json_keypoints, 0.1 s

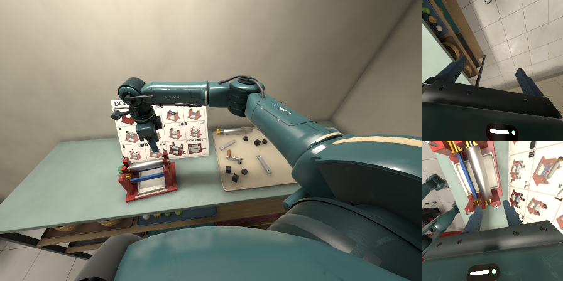R 534 -57 187, 3 -2 -100, 96 -29 4, 46. L 275 420 252, 0 0 -100, -50 87 0, 110. Base. Head -31 43. Camera 100 -42 562, 62 -38 -69, -52 -86 0
{"right": {"points": [530.6, -55.0, 306.7, 502.7, -47.5, 185.6, 566.0, -66.8, 188.0]}, "left": {"points": [274.1, 420.4, 372.5, 241.9, 476.3, 252.2, 307.1, 363.8, 252.8]}, "base": [0.0, 0.0, 0.000], "head": [-0.542, 0.755]}

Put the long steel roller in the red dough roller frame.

{"right": {"points": [529.3, -115.3, 309.5, 505.2, -108.3, 187.6, 568.1, -128.7, 192.0]}, "left": {"points": [274.0, 419.5, 372.9, 241.9, 475.5, 252.7, 307.0, 363.0, 253.2]}}
